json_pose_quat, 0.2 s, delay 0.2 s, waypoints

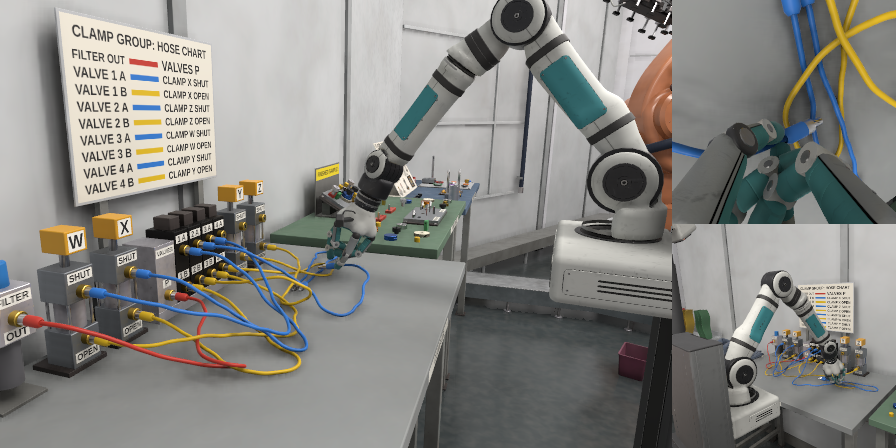R 642 -13 40, 40 9 -91, 47 -87 12, 16, tips 0 -14 149, -20 6 93, 17 23 147, -5 2 148, 12 4 124. Base. Camera 160 1069 393, 40 -89 -22, -91 -41 1
{"arm": {"position": [0.642, -0.013, 0.040], "rotation": [0.010, 0.944, 0.253, 0.210], "gripper": 0.016, "thumb": [0.000, -0.014, 0.149], "index": [-0.020, 0.006, 0.093], "middle": [0.017, 0.023, 0.147], "ring": [-0.005, 0.002, 0.148], "little": [0.012, 0.004, 0.124]}, "base": [0.000, 0.000, 0.000]}

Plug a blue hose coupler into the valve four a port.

{"arm": {"position": [0.639, -0.009, 0.040], "rotation": [0.006, 0.940, 0.268, 0.210], "gripper": 0.000, "thumb": [0.000, -0.006, 0.146], "index": [-0.020, 0.007, 0.094], "ring": [-0.002, -0.003, 0.145], "little": [0.013, 0.005, 0.122]}}
